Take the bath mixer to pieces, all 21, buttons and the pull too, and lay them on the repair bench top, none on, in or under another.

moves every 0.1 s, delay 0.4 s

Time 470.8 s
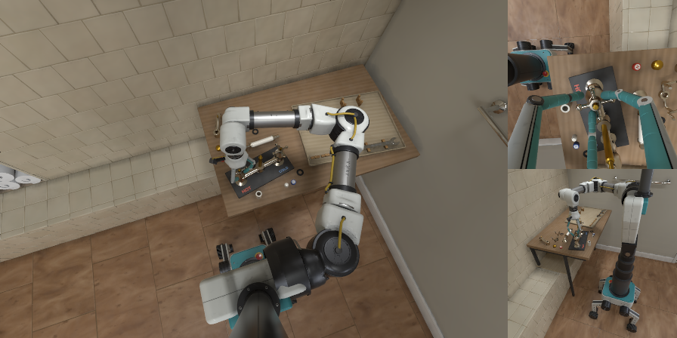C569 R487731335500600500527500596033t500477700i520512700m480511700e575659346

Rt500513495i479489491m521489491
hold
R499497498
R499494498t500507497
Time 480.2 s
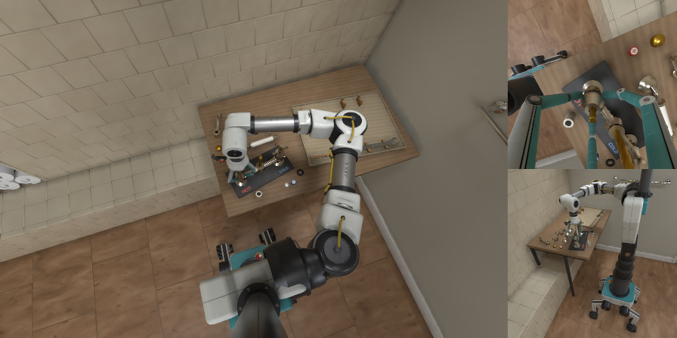C569 R487740336500600500556500583043t500473700i524514700m475514700e575664346

R499476499
R499466499m519487493
R500452499501501500500
R502445501500503500500
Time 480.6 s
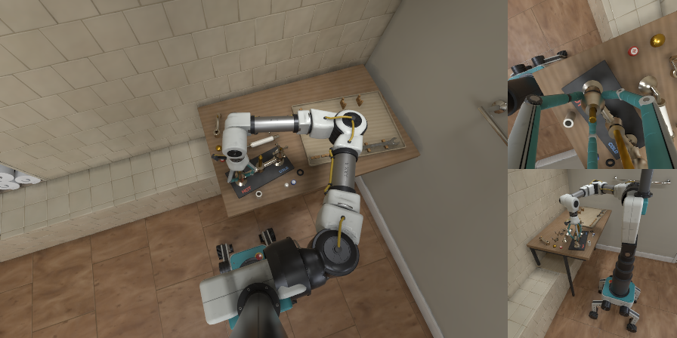C569 R487740336500600500556500583039t500475698i523513699m477514699e575663346

R509446510500509500500e511473497
R519455522500516499500e523476493
R530469536500521499500
R538481545500523500500
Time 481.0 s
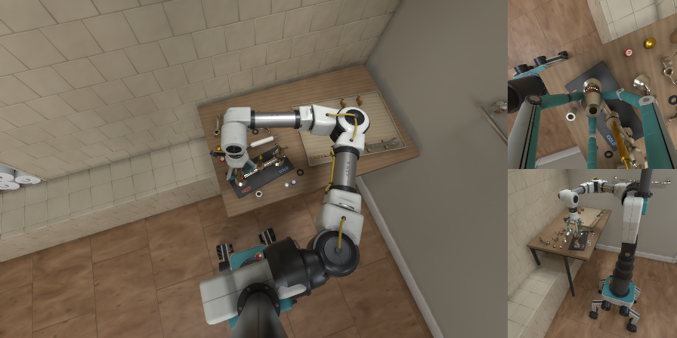C570 R487728336500600500556500583039t500475698i522513699m477513699e575657346

R543494551500523500500
R544502553500523500500
R544508552500522499500
R543512552501521499500
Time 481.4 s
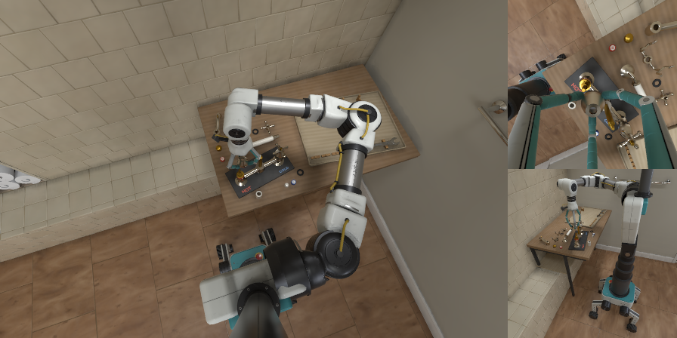C569 R494715345500600500570500572038t500475698i522513699m477513699e584651344

R542517551501520499500
R541521550501520500500
R540526548501520500500
R539530546501519500500
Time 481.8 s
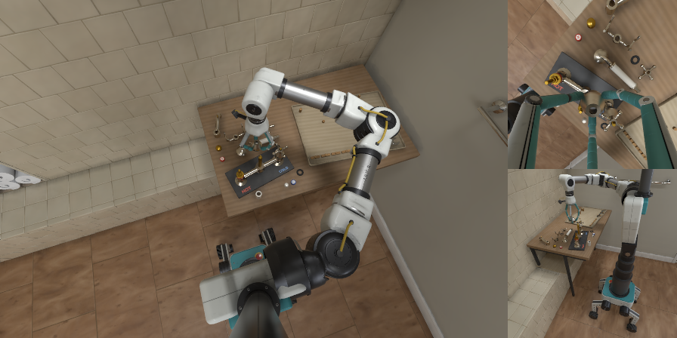C570 R508716362500600499586501551038t500475698i522513699m477513699e594652338

R538535544501519500500e508510495
R536540542501518500500i479489493
R532545539501518500500
R528550534501516499500
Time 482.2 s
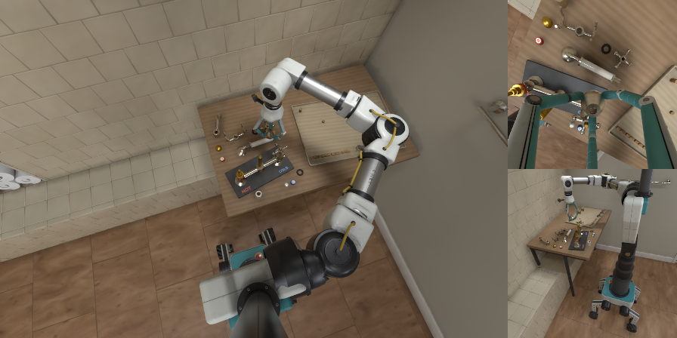C570 R520722377500600499595500532038t500475698i522513699m477513699e599655336

R522554527501515499500
R517555520501513499500
R510549511501510500500
R506540506501507500500
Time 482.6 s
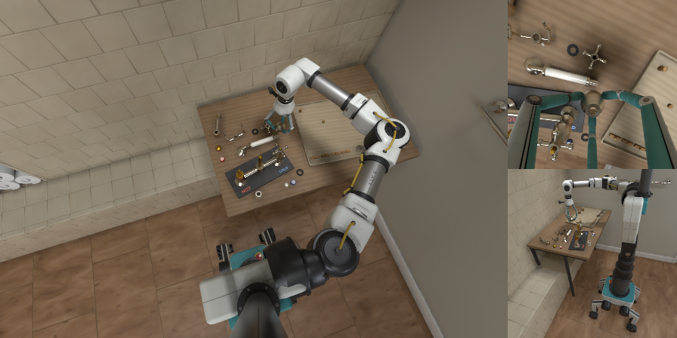C570 R534737394500600499600501509038t500475698i522514699m477513699e600660335

R502528501i481487493m521490493
R500518500
R499509499
R499503499501500500500
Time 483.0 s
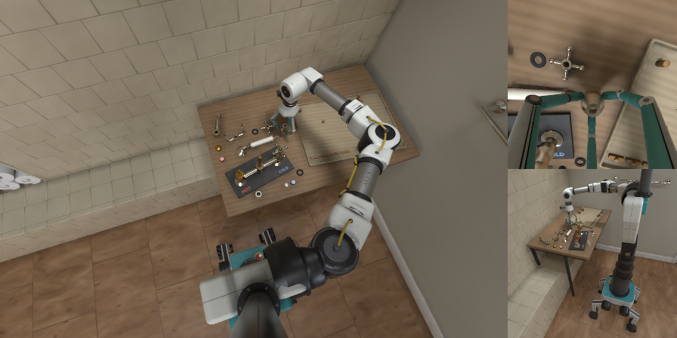C570 R539755400500600499600500495038t500475698i521514699m476512699e597667335

hold
hold
R500499499i481486493m521491494
hold
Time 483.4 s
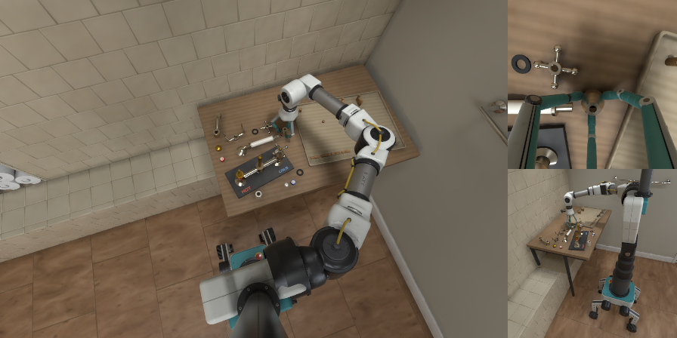C569 R540761401500600500600500492038t500476698i522514699m476512699e597669336

hold
hold
R500499499
Ri481486493m522492494
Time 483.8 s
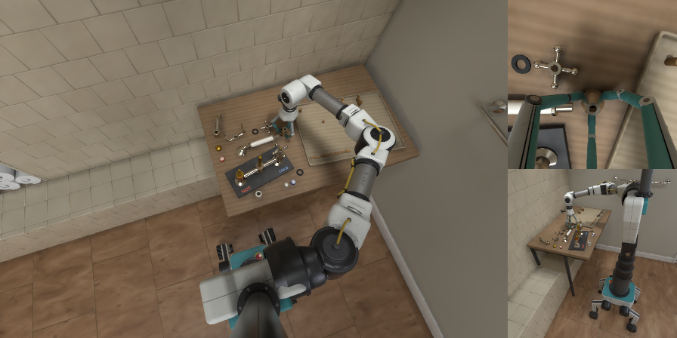C569 R540761401500600500600500492038t500475698i522514699m477512699e597669336

hold
hold
Rt500513497i481487493m520491494
R499500499t500506499i491494498m509496498
R499502498t500499500i499500500m499500500
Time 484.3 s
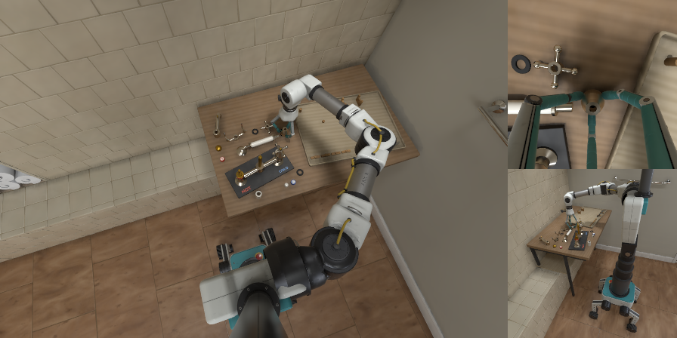C569 R540761401500600500600500492038t500475698i522513699m477513699e597669335

Ri501501500
Rt500498500i501501500m499501500
Rt500498500i501501500m499501500
Rt500497500i502501500m497502500
Rt500495500i504502500m496502500
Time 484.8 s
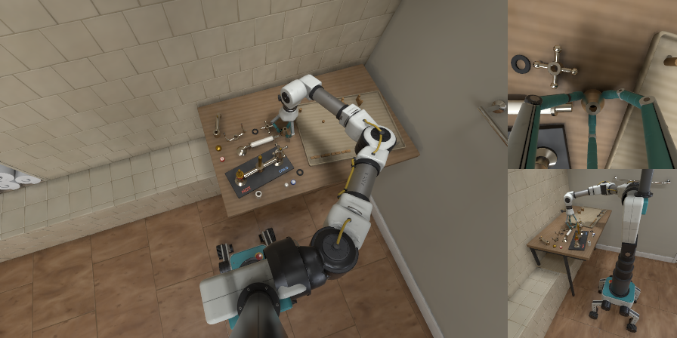C569 R540761401500600500600500492041t500474699i524514699m476513699e597669335

Rm496502500
R499498499t500497501
Rt500498501
Ri501500500
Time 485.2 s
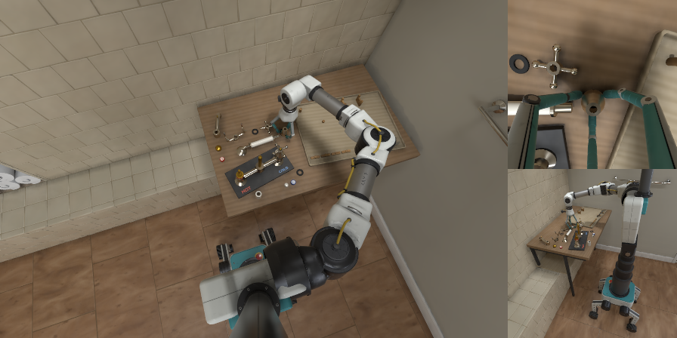C570 R540762401500600500600500492047t500471699i526515699m474515699e597669335

hold
R499494499
R499488499t500501500
R499473499t500505500i496498500m504498500
R499458498
R498446493500501500500t500505500i496498500
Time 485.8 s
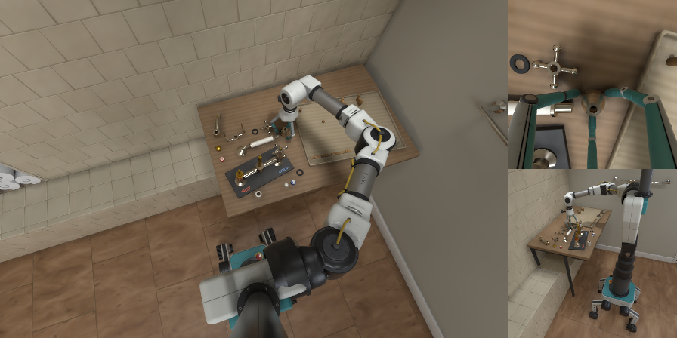C570 R540762401500600500600500492054t500466700i529517699m471517699e597669335

R496441484500503500500t500504500i496498500m504498500
R493442473500504500500i496498500
R489446463500505500500t500507498i491495498m509495498
R487452454499506500500t500501500i499499500m501499500
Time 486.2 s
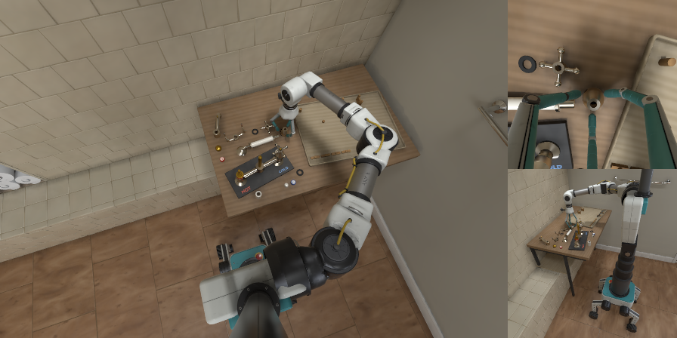C570 R539753401500600500600500492046t500471700i526515699m474515699e599665334

R485458449499506500500
R484464444499507500500t500497501
R484470442499507499500m499501501
R484477444499507500500e510491492
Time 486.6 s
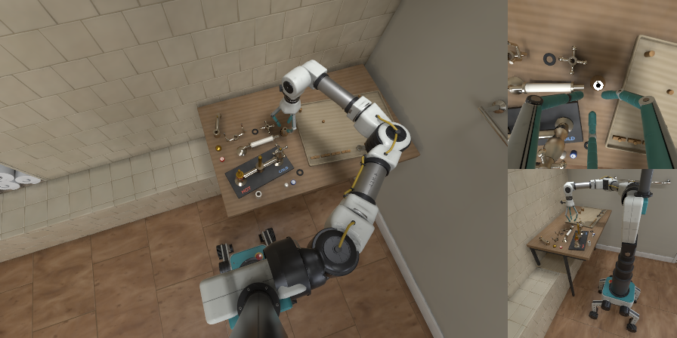C570 R537734392500600501599500488032t500478698i519511698m481511698e604659332

R486485449499506500500
R489494460499505500500
R492501473499504500500
R495504485
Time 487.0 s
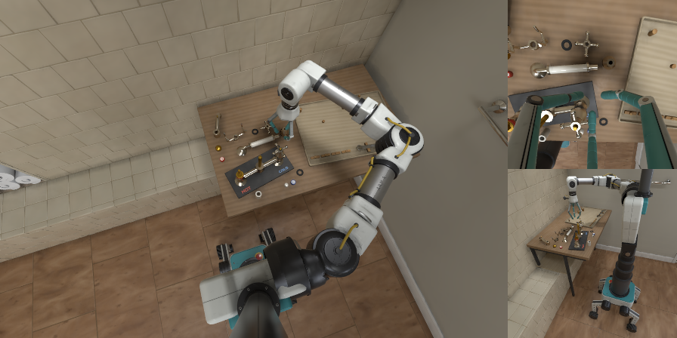C570 R533724377500600501598501481037t500475699i522512699m478512699e608656329

hold
R499501497
hold
hold
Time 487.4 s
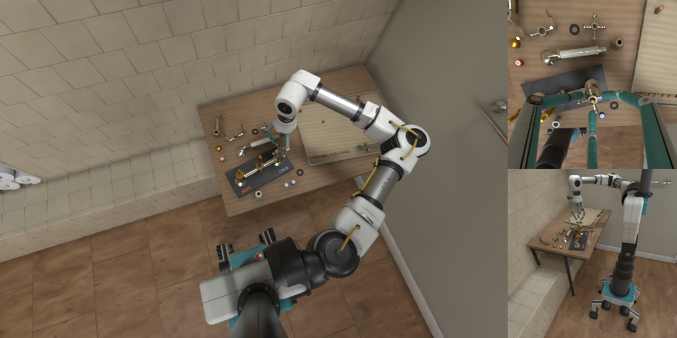C569 R529721362500600501597500474038t500475699i522512699m478513700e610655328

R499500499
R499505499
R499511499
R500517499
R500519499
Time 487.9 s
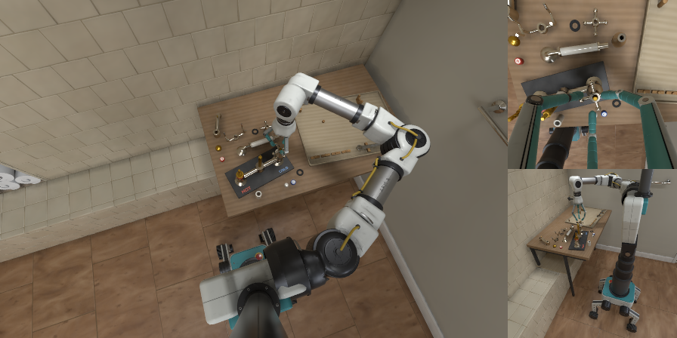C569 R529722361500600500597500474038t500475699i522512699m478513700e610655327

R500517499
R499514499
hold
hold
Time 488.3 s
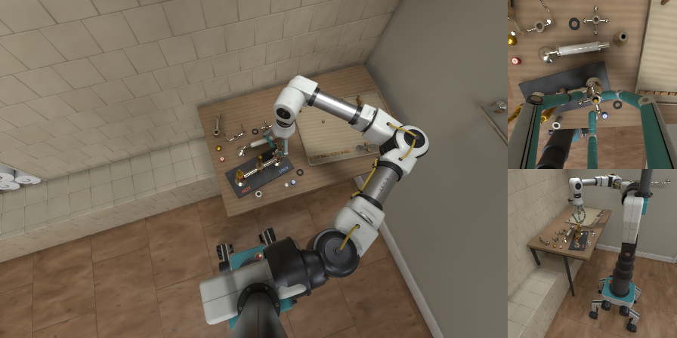C569 R529727361500600500597500474038t500475699i522512699m478513700e610657327

hold
Rt500503500i498499500m503498500
Rt500508500i493496500m507496500
Rt500512500i490494500m511494500
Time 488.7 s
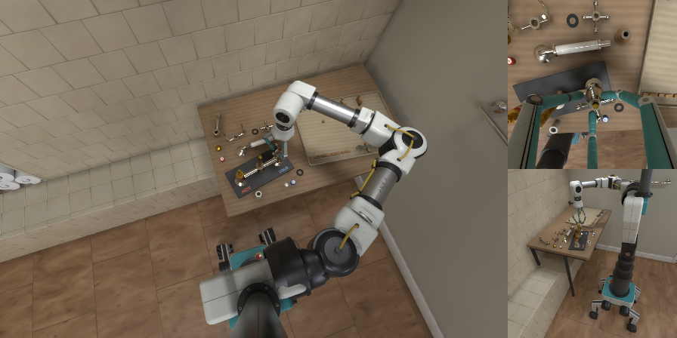C569 R529730361500600500597500474038t500475699i522512699m478513700e610658327

Rt500510500i491495500m509495500
Rt500502499i496498498m505497498
Rt500504497i489495495m512494494
Rt500509495i481490492m519490491
R499499499t500510496i480490492m520490492
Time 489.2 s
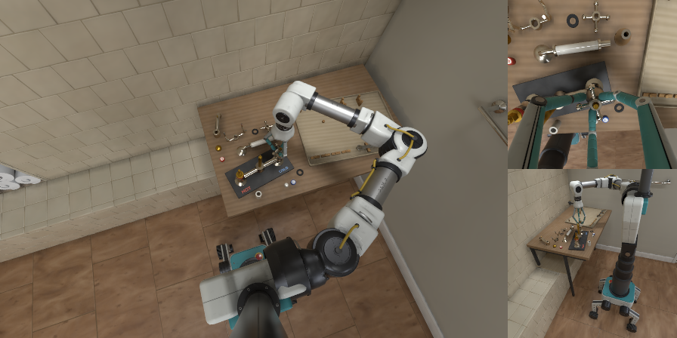C569 R529730361500600500597500474021t500485699i516509700m484509700e610658327

R499498498
R499494499
R499489499
R499480499i480491492m519492492
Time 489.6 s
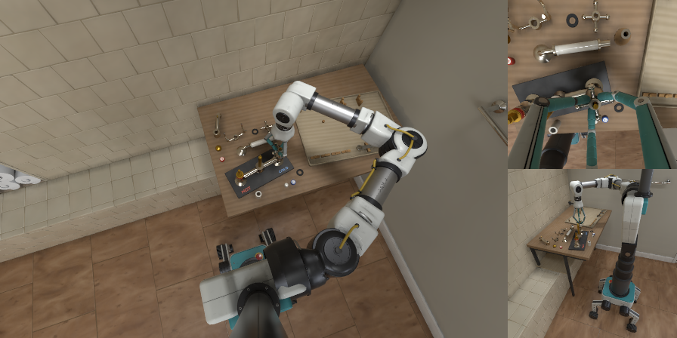C570 R529731361500600500597500474016t500490697i516507699m486506699e610658327

R499474499
R499473504500498500500m520492492
R501479511500495500500
R504491526500491499500m520493492
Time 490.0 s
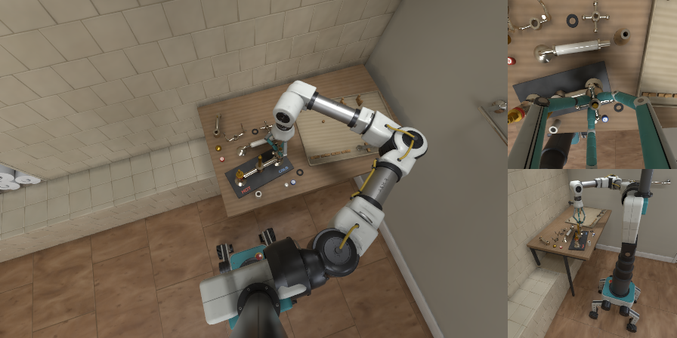C570 R529729361500600500597500474016t500490697i516507699m486506699e610657327

R507503540500488499500
R508514552500486499500
R509521558500485500500e484505512
R510525559501486500500
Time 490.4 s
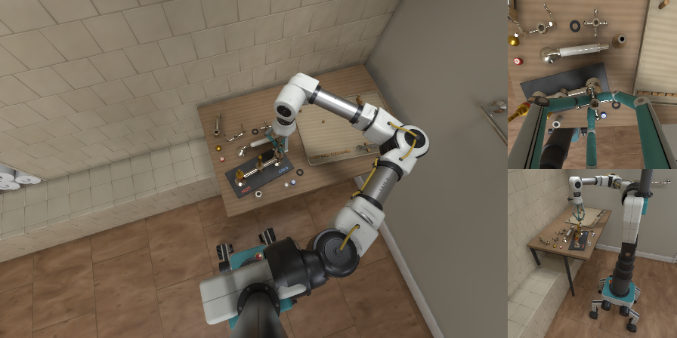C569 R529721364500600500597500477016t500490697i516507699m486506698e610655328

R510528558501486500500
R510531556501487500500
R509533556501487500500
R509535555502487500500
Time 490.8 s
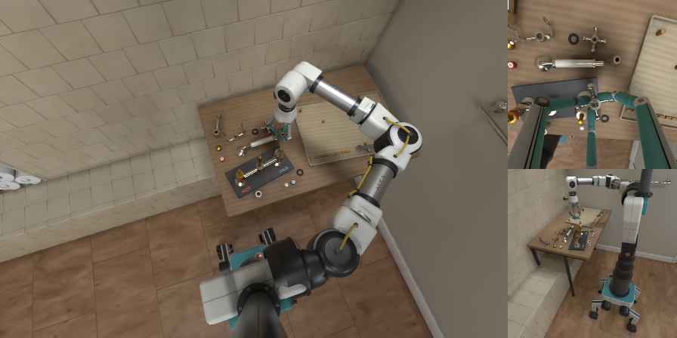C570 R531725378500600499600500491016t500490697i516507699m486506698e606656331

R509538551502487500500
R508541544502487500500
R506543536501488500500i479492492m520494493
R503542522501491500500
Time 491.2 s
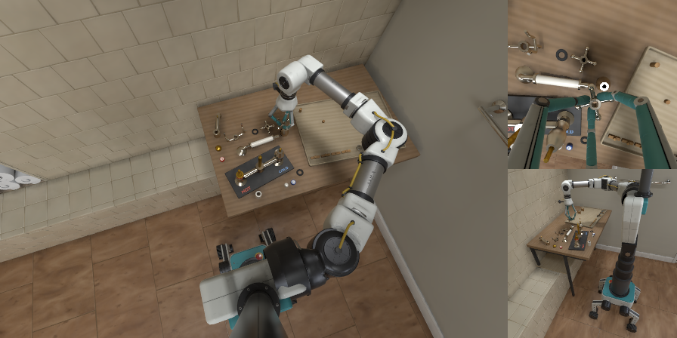C570 R535735398500600499600500506016t500490697i516507699m486506698e598660336

R501537510
R500527502
R500517499
R499508499
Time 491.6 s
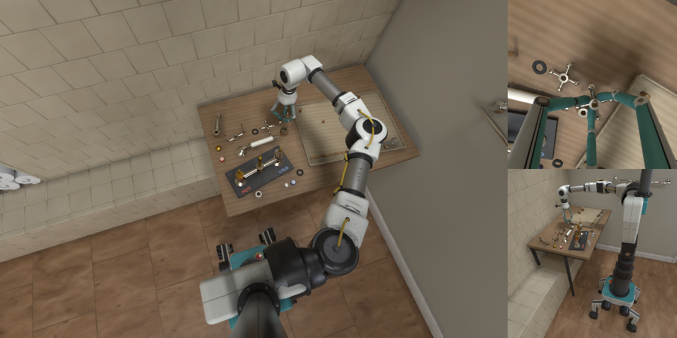C570 R538751415500600499597501522016t500490697i516507699m486506698e585667341

R499503498
hold
R499498498501500500500
hold
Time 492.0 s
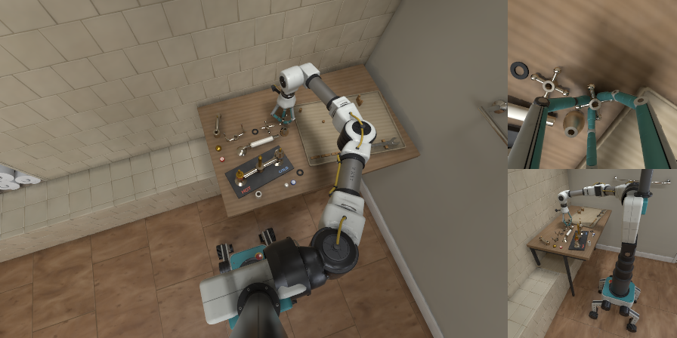C570 R538761416500600499597500525016t500490697i516507699m486506698e584671341

R499498499
Rt500503499i489496497m510497497
Rt500501500i500500501m500500501
Rt500499500i501500500m499500500
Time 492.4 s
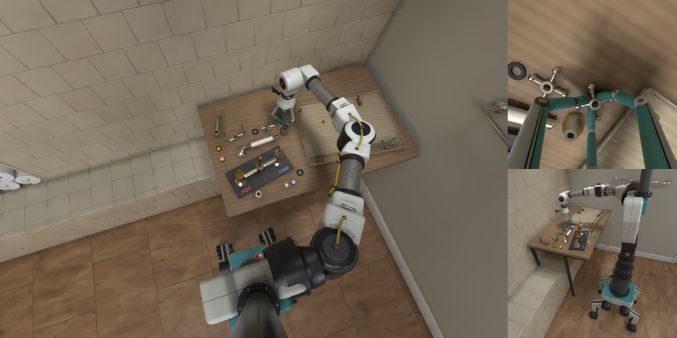C570 R538761416500600500597500525016t500490697i516507699m486506698e584671341

Rt500498500i501501499m499501499
Rt500498500i501501499m499501499
Rt500497500i502501500m498501500
Rt500492501i505504500m495504500
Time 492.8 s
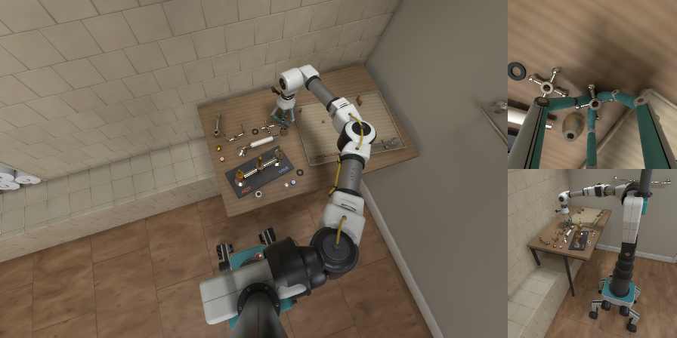C570 R538761417500600500597500525018t500489697i517508700m485507700e584671341

Rt500490502i504503501m495504501
Rt500492502m496504501
Rt500496501i500501500
Rt500498501
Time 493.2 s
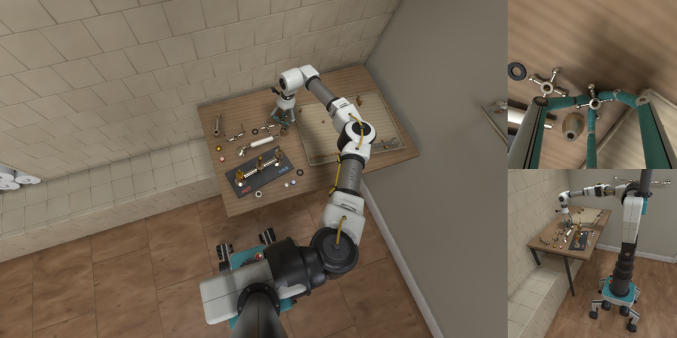C570 R538761417500600500597500525023t500486697i519509699m483508699e584671341

hold
R500495498t500499500
R500488498
R499476496t500495500i504503501m496503500
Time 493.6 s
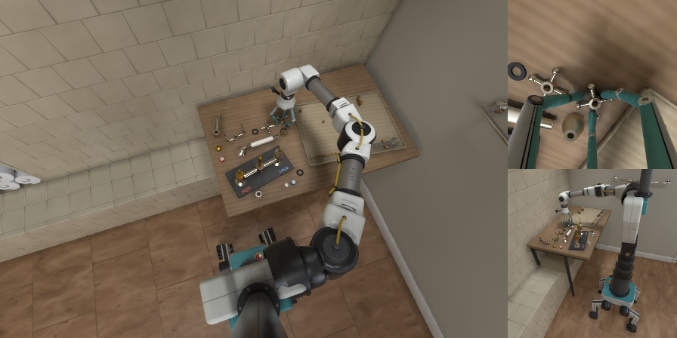C570 R538761417500600500597500525037t500475700i522512699m478512700e584671341

R498463491500501500500t500491500i508505500m492505500
R497454480500503500500
R495450468500504500500
R494451457500504500500
R493454450499504500500
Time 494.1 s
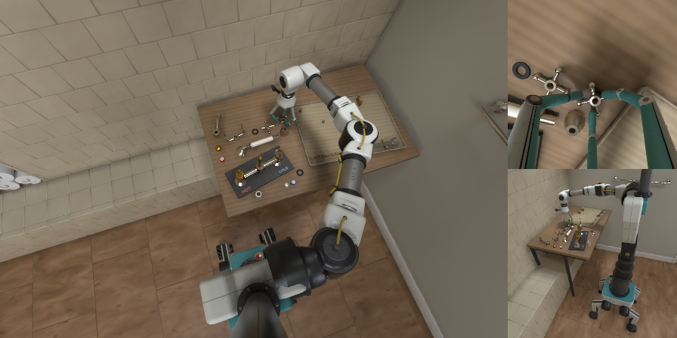C570 R538755416500600500597500525047t500470700i526515700m474515700e586668341

R492458446499504500500e527482486
R491461443499504500500
R491464441499504500500
R491467439499504500500
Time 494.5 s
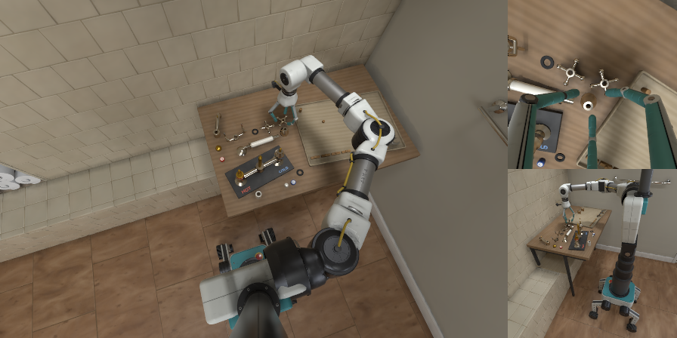C570 R536739404500600501598500521056t500466699i530517699m470517700e596662337

R491471438498505500500
R490477437498505500500
R491487441499505500500
R492501449499504500500
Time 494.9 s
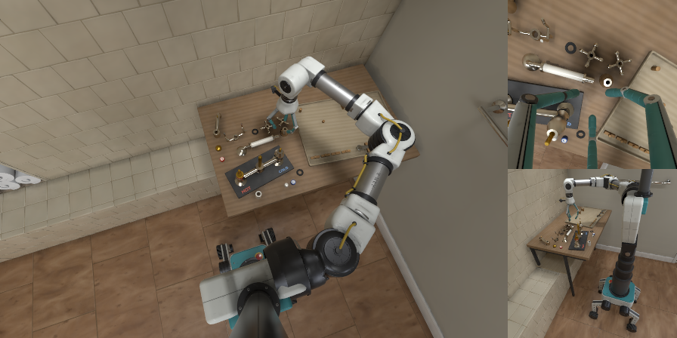C570 R533728386500600501599500516056t500466699i530517699m470517700e605657331

R494511463499504500500
R496516478
R498513490
hold
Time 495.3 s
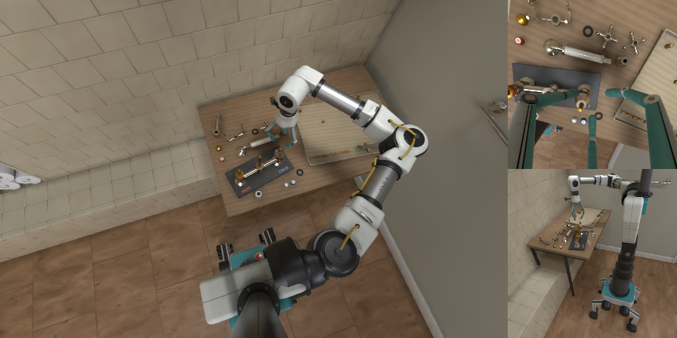C569 R531722366500600501599500511056t500466699i530517699m470517700e611655327

hold
hold
hold
R499504499
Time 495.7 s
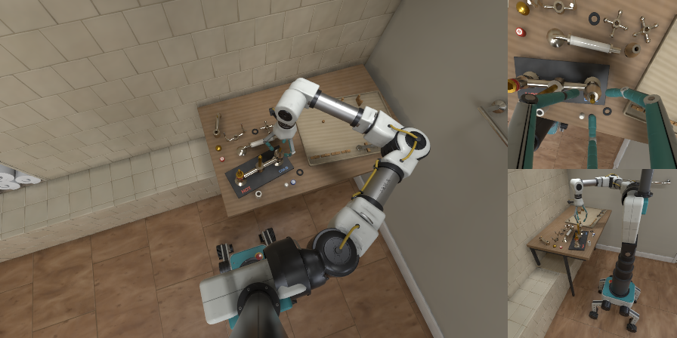C569 R530727361500600500600500508056t500466699i530517699m470517700e612657326

R499510499
R499520499
R499526498
R500527498
R499522499e501505499
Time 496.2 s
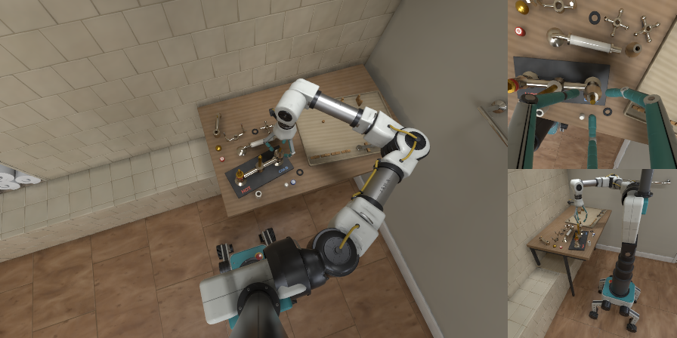C569 R530729361500600500600500508056t500466699i530517699m470517700e612658326

R500516499
R499511499t500503500i498499500m503498500
R499507499t500505500i493496500m505497500
Rt500505500i492495500
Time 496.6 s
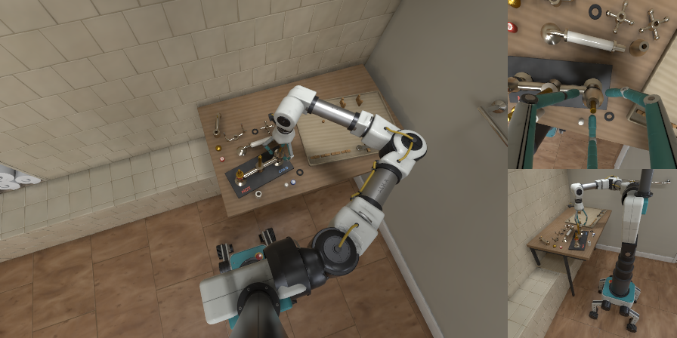C569 R530737361500600500600500508056t500466699i530517699m470517700e612661326

R499500499t500505500i496498500m505497500
Rt500505500i500500501m504497500
Rt500502499i496498499m504498499
Rt500507497i488493496m511493496
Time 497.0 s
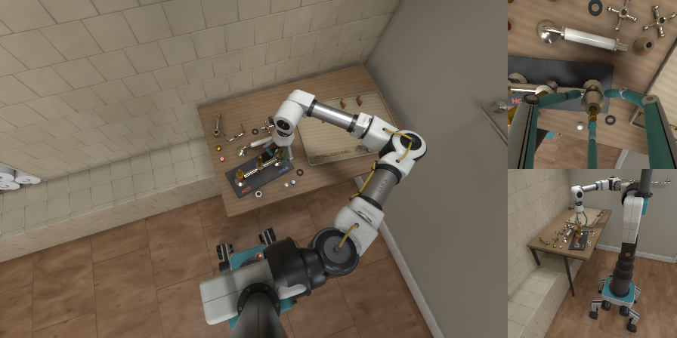C569 R530740361500600500600500508045t500471699i524514699m474515700e611661326

Rt500513496i480488493m519489493
Rt500515496i479488493m520488493
R499493498m520489493
R499487499
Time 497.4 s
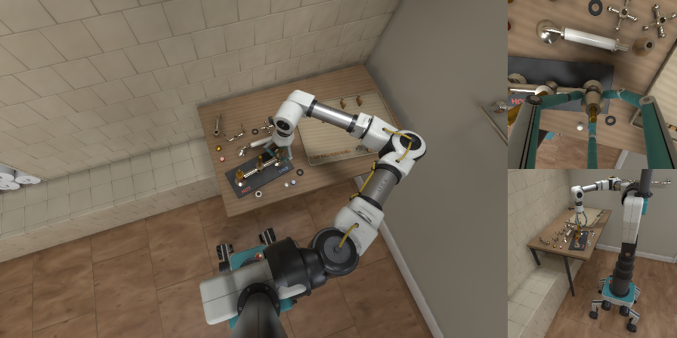C569 R530740361500600500600500508040t500474699i523513699m477513699e611661326

R499474499
R499463499
R500453498500499500500
R501450497500497499500
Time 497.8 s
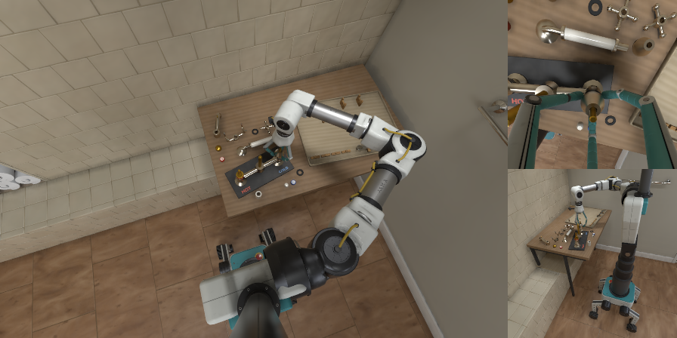C570 R530739361500600500600500508039t500474698i522513699m478513699e612660326

R510461493500488499500
R521478488500479499500
R535502481500470500500
R545521475499466500500
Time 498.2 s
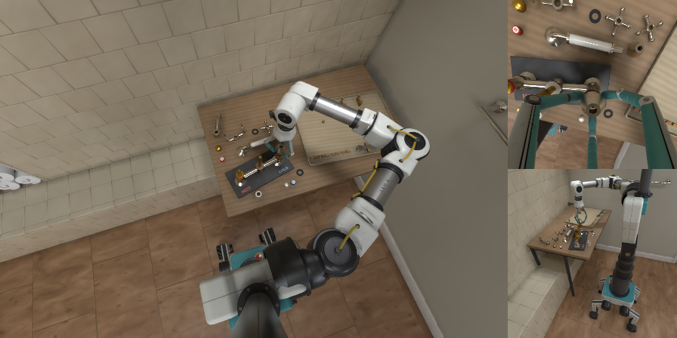C570 R530726361500600500600500509039t500474698i522513699m478513699e612656326

R550535472499465500500
R550542472499466500500
R548546473500467500500
R546549474500468500500
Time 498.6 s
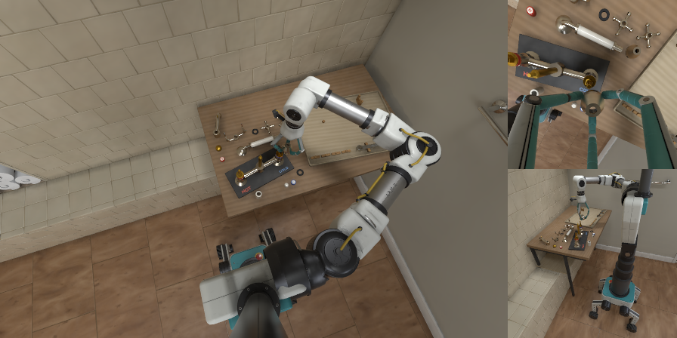C569 R540723356500600500593500537039t500474698i522513699m478513699e620656318

R543552476500469500500
R538552479500471500500
R528549483500475500500
R518542489500480500500
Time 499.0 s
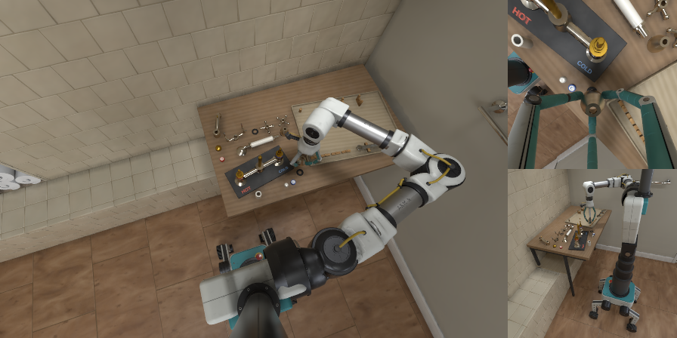C569 R556739347500600500572500570039t500474698i522513699m478513699e632657302

R509532494
R503521497500494500500
R500511498
hold
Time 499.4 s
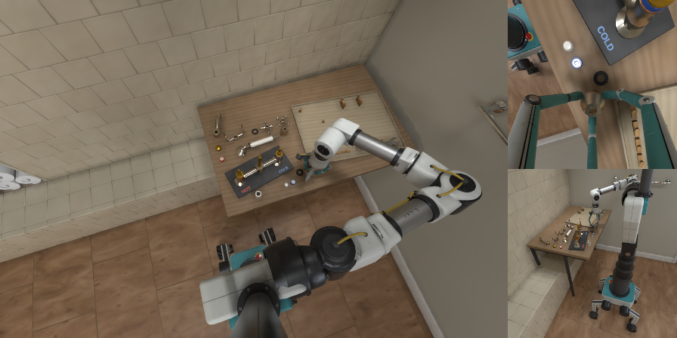C569 R567756342500600500548500588039t500474698i522513699m478513699e636658293

hold
hold
Rt500510497i484491495m515492495
Rt500503500i495497499m505497499
